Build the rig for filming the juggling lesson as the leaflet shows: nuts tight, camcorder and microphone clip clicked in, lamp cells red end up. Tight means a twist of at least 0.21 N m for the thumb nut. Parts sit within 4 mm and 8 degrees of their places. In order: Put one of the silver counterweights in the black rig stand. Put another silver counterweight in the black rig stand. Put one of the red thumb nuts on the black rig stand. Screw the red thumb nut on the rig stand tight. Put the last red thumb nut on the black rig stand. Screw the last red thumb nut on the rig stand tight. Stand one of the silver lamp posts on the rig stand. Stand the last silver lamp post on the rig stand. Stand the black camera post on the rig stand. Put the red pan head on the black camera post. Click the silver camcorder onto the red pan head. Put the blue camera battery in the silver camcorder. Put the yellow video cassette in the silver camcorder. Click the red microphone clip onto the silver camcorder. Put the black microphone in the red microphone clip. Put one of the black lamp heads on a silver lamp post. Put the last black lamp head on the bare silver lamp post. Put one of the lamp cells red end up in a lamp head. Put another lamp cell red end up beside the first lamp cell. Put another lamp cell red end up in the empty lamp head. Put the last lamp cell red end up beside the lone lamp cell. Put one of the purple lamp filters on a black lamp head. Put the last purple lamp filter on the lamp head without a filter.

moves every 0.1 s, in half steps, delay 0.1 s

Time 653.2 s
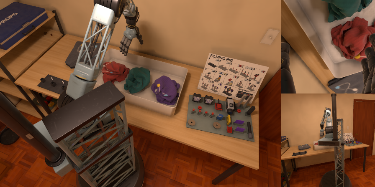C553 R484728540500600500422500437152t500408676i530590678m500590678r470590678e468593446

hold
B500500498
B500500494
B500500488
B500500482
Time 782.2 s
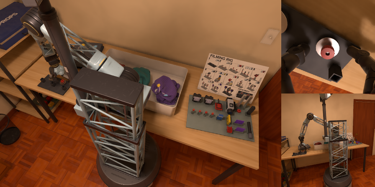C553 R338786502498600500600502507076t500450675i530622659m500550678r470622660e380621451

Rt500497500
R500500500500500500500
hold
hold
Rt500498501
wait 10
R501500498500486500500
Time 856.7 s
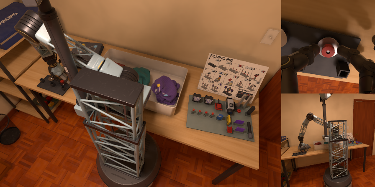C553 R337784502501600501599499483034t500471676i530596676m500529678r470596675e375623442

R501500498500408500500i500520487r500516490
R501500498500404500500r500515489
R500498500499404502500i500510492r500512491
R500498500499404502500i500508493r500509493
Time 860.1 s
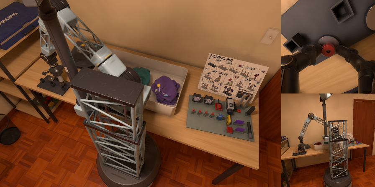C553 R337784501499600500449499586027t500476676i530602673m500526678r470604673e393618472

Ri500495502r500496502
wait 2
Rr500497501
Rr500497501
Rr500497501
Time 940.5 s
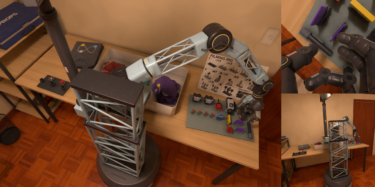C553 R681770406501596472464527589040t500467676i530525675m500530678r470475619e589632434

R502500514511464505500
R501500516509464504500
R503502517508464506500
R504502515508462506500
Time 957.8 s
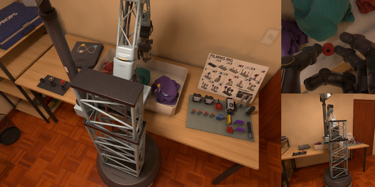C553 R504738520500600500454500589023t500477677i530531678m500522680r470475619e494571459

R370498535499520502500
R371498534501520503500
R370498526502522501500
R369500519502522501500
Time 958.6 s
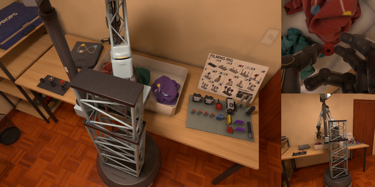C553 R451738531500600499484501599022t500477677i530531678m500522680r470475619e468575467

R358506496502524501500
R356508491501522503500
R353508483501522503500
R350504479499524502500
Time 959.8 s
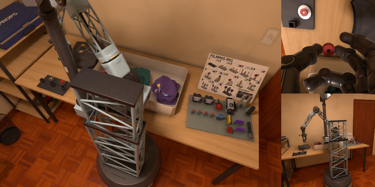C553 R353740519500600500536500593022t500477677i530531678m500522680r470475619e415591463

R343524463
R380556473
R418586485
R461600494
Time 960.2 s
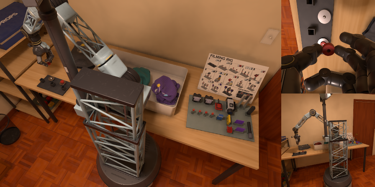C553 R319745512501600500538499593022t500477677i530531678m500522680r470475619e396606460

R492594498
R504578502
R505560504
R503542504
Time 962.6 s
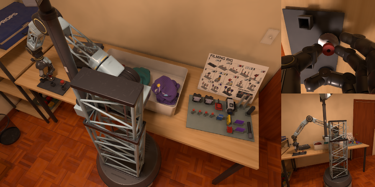C553 R310778512500600500537500593022t500477677i530531678m500522680r470475619e382630467

hold
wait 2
R502500501
R500502500
hold
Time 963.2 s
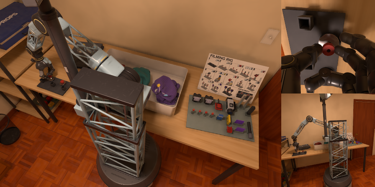C553 R310779512499600500537500593022t500477677i530531678m500522680r470475619e382630467

R501504498
R501504498
R501504498
R500504500
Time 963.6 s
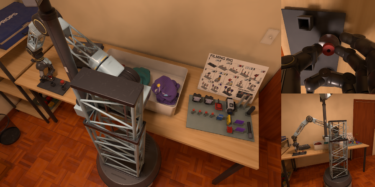C553 R310780512499600500537500593022t500477677i530531678m500522680r470475619e381631467

hold
R500504500
R500504500
R500506500
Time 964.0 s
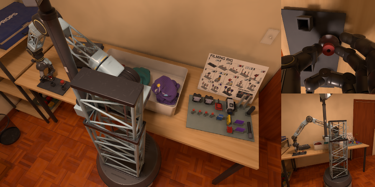C553 R310781512499600500537500593022t500477677i530531678m500522680r470475619e381632467

R500504500
R501504498
R499502497
R498504499
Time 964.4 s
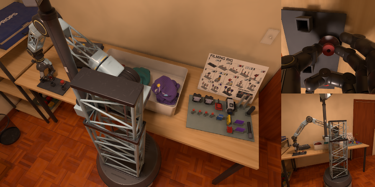C553 R310782512499600500537500593022t500477677i530531678m500522680r470475619e381632468

R498504499
R500504500
R500498500
hold
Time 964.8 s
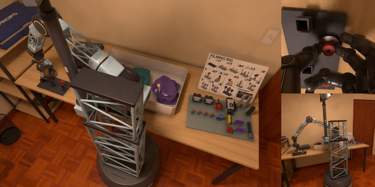C553 R310782512500600500537500593022t500477677i530531678m500522679r470475619e380633468

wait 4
Rt500503499m500495499
Rt500501500m500499500
Rt500499500m500501500
hold
Rt500499500m500501500
R501500498t500498500
Rt500496499i500537504m500502499r500537551
Rt500494499i500560499m500505498r500585563
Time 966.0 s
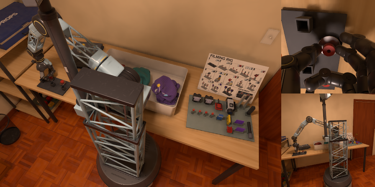C553 R310782512499600500537500593027t500475678i530532679m500525680r470475622e381633468

Rt500495499i500563492m500506498r500615542
Rt500497499i500545485m500503499r500595505
Ri500526487m500499500r500559486
Ri500521487m500498500r500536482
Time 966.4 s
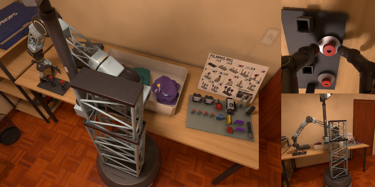C553 R310782512499600500537500593037t500470676i530603672m500530678r470592677e381633468

Ri500516489r500516490
R504498502i500512491r500515488
Rr500510492
R504498502r500507495
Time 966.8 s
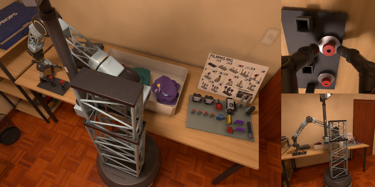C553 R310782512499600500537500593035t500470676i530623659m500528678r470618662e381633468

Rr500503498
Rr500502499
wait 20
R500504500
R499508502500496500500
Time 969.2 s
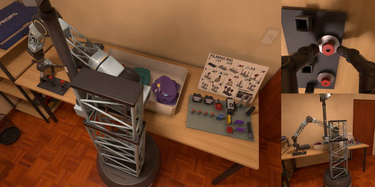C553 R310782512499600500537500593035t500470676i530624658m500528678r470625657e381632468

R502508501500482500500
R503504499500460500500
R503500499500432500500
R502498501500412500500
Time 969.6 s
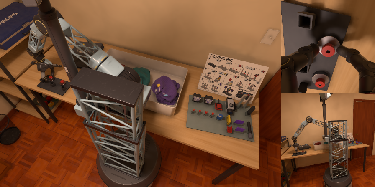C553 R310783512500600500519500598035t500470676i530624657m500528678r470625657e381633470

R502500501500402500500
R503500499500400500500
R502500501498398499500
R500498500498398499500
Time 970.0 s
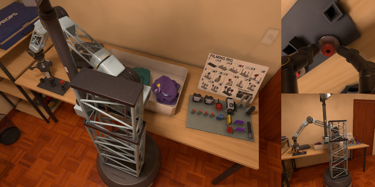C553 R311783512500600500451500587035t500470676i530624657m500528678r470625657e386634477

R500498500500400500500
R500498500500404500500
R500500500500422500500
R502500501500444500500
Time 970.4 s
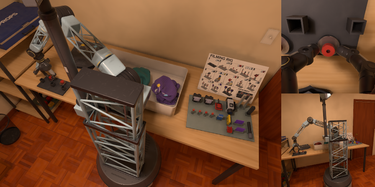C553 R310783512500600500406500534035t500470676i530624657m500528678r470625657e391636485

R501500498500470500500
hold
hold
hold
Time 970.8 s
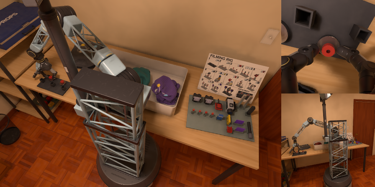C553 R310783512500600500401500515035t500470676i530624657m500528678r470625657e393637487

Rt500502500m500499500
Rt500505500m500495500
Rt500505500
Rt500505500m500495500
Rt500505500m500495500
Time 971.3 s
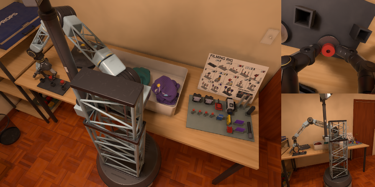C553 R310783512500600500401500516027t500474676i530624657m500524678r470625657e393637487

Rt500502500m500501500
Rt500503499i500499501m500496499r500499501
Rt500505498i500494505m500491497r500495504
R500500500500502500500t500506497i500493506m500489496r500492506
R500500500500518500500t500507497i500492506m500488496r500493506
R500500500500538500500t500507498i500492506m500489497r500492506
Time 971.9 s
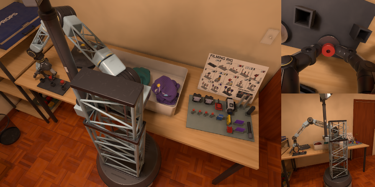C553 R310784512500600500401500516024t500476676i530620661m500523678r470620661e393637487

R501498498500564500500i500492506r500492506
R501498498500586500500i500492505r500492506
R500498500500596500500i500492505r500492505
R500498500500598500500i500492505r500492505
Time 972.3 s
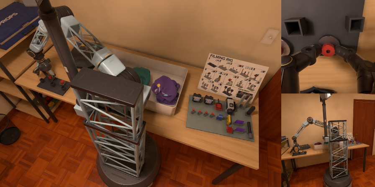C553 R311784512500600500417501555023t500476676i530610668m500522678r470611668e390636483

R500498500500598500500i500492505
R500498500502598501500r500495503
R500498500502598501500
R500500500500598500500
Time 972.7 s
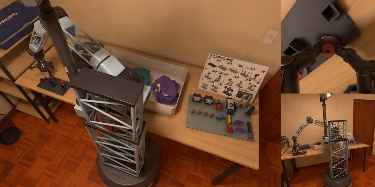C553 R311784512500600499472501596023t500476676i530601674m500522678r470603673e385634475

R500500500500598500500
R500500500500596500500
R500500500502596501500
R500500500500598500500
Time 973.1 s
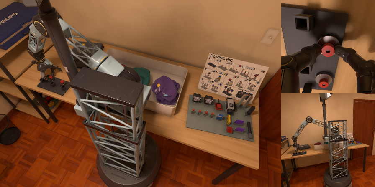C553 R311784512500600499541501591023t500476676i530599675m500522678r470601674e380634467

R500498500500598500500
R500500500500594500500
R498498499501576498500
R498498499501554498500
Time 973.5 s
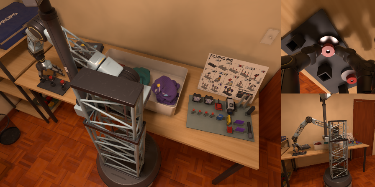C553 R310784512499600500590501543023t500476676i530599675m500522678r470601674e375634459

R499498502500530500500
R500498500502510501500
hold
hold
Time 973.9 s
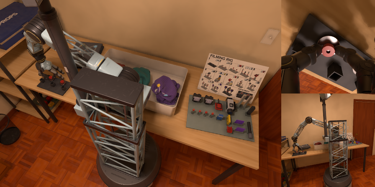C553 R310784512500600500598500518023t500476676i530599675m500522678r470601674e373635456

Rt500505498m500492497r500499500
Rt500502499m500497499
R502500501t500499500m500501500r500501500
hold
Rt500499500
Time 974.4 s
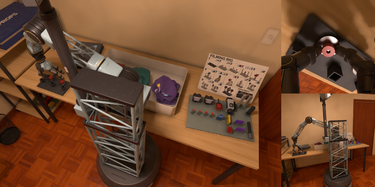C553 R310784512500600501598500519025t500475676i530599675m500524678r470601674e373635456

Rt500499500m500501500r500499500
Rt500497500m500503500
Rt500494500i500508495m500505500r500508495
Rt500495500i500514491m500504500r500514491
Rt500498500i500515490m500502500r500518488
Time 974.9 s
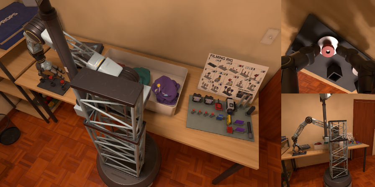C553 R310784512500600501598500519033t500471676i530603672m500527678r470605672e373635456

R500498500500498500500i500515489
R500498500500482500500i500512491r500510492
R500498500500462500500i500508493r500506495
R503500499500434500500i500504496r500504496
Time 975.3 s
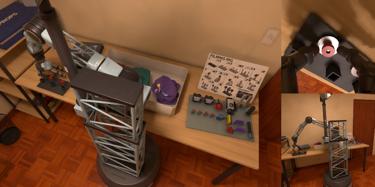C553 R310783512500600501596500527035t500470676i530622660m500528678r470621660e374635456

R502500496500414500500i500502498
R501498498498404499500r500502498
R498498499498402499500r500503497
R499500502500402500500
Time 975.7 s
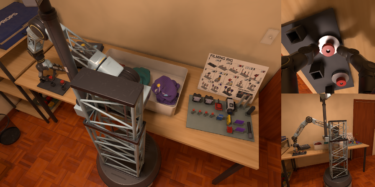C553 R310783512500600500563500578035t500470676i530624657m500528678r470621660e377634463

R502500501499402502500r500505496
R502500501499404502500r500503497
R502500501498404499500r500503497e529504547
R501500498498402499500
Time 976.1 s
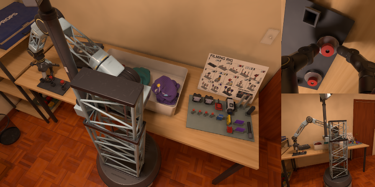C553 R310784513499600500498500600035t500470676i530624657m500528678r470624658e382633471

R502500501500402500500
R502500501500404500500
R501500498500404500500
R500498500500404500500
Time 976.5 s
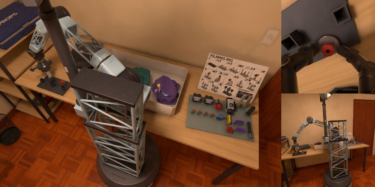C553 R310784512500600500434500575035t500470676i530624657m500528678r470625657e387635479

R502498501500406500500
R502498501498424499500
R501500498498446499500
R500500500500472500500
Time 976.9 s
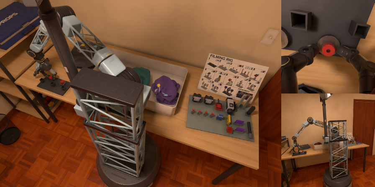C553 R311783513501600500403501524035t500470676i530624657m500528678r470625657e392637486

R500500500500490500500
hold
hold
Rt500502500m500497500
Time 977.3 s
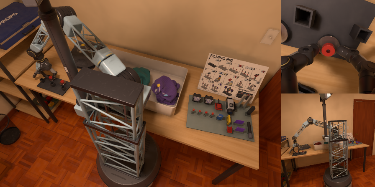C553 R310784513501600500401501515035t500470676i530624657m500528678r470625657e393637488

Rt500505500m500494500
Rt500505500
Rt500505500m500494500
Rt500505500m500499500
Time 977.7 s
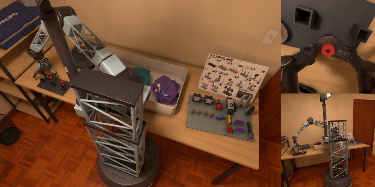C553 R310784513501600500401501516027t500474676i530624657m500524679r470625657e393637488

Rt500501500m500497499
Rt500503499i500498502m500493498r500498502
Rt500506498i500493506m500488496r500493506
R503500499500502500500i500493506m500488496r500493506
R503500499500518500500t500507498i500492506m500487496r500492506
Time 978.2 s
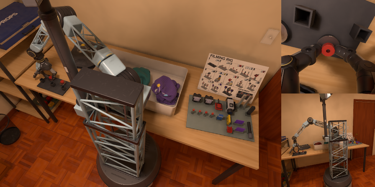C553 R310784513501600500401501516023t500476676i530620661m500522678r470621660e393637488

R501498498500540500500i500492506r500492506
R501498498500566500500i500492506m500488496r500492506
R501498498500586500500i500492505r500492505
R499498497500596500500i500492505r500492505
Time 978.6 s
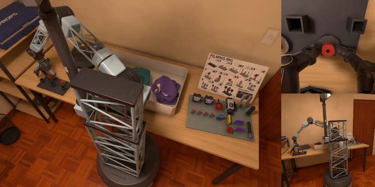C553 R311784513501600500412501548023t500476676i530611668m500522678r470611668e391636485

R499498497500598500500i500492505r500492505
R500498500502598501500i500492505r500492505
R500498500502598501500
R498498499500598500500
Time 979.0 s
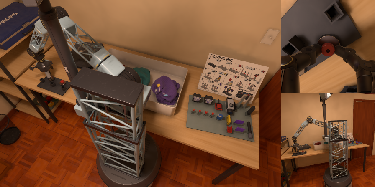C553 R311784513500600500464500593023t500476676i530601674m500522678r470601674e386634477

R498498499500596500500
R499498502502596501500
R500498500502598501500
R500498500500598500500
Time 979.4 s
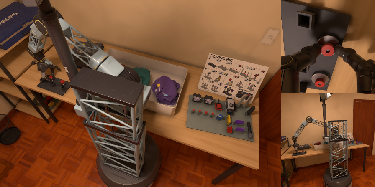C553 R311784512500600500533500594023t500475676i530599675m500522678r470599675e381634470

R499498502500598500500
R499498502500598500500
R499498502503594499500
R499498502503576499500
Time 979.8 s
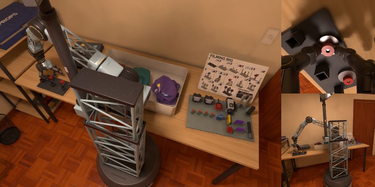C553 R311784512499600499586501551023t500475676i530599675m500522678r470599675e377634462

R499498502502554501500
R501498503500530500500
hold
hold
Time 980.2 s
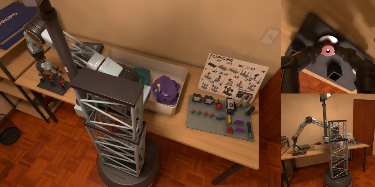C553 R311784512500600500598500518023t500476676i530599675m500522678r470599675e373635456

hold
Rt500504499m500494499
R502500505t500501500m500500501
Rt500499500m500501500
R503500504t500499500
Rt500499500m500501499
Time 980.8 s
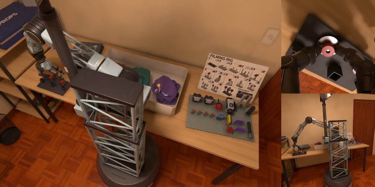C553 R310784512500600500598500518025t500475677i530599675m500523679r470599675e373635456

Rt500499500
Rt500495500i500502499m500505500r500502499
Rt500494499i500513492r500513492
Rt500496499i500519488m500503500r500519488
Rt500499499i500518487r500518487
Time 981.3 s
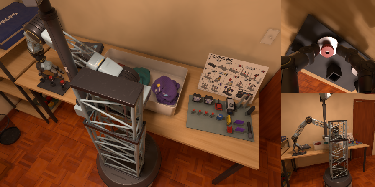C553 R311784513500600500598500519034t500470677i530603673m500527679r470603673e373635456

R500498500500490500500t500501500i500511491r500511491
R500498500500472500500i500507494r500507494
R500500500500448500500i500505496r500505496
R501500498500424500500
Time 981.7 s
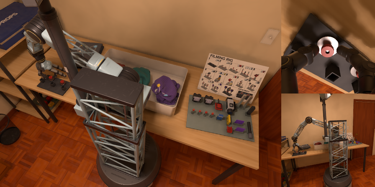C553 R311784513500600500596500527035t500469676i530621660m500528678r470621660e374635457

R501500498500408500500i500501499r500501499
R500498500500402500500
R500498500499402502500
R500498500497402501500i500501499
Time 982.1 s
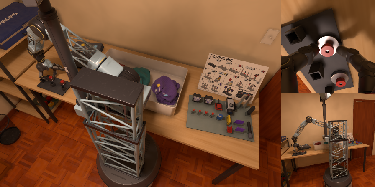C553 R311784513500600501563500578035t500470676i530624658m500528678r470624658e378634464

R501500498498402499500
R501502498500404500500
R501500498500404500500e528504544
R502498501500404500500
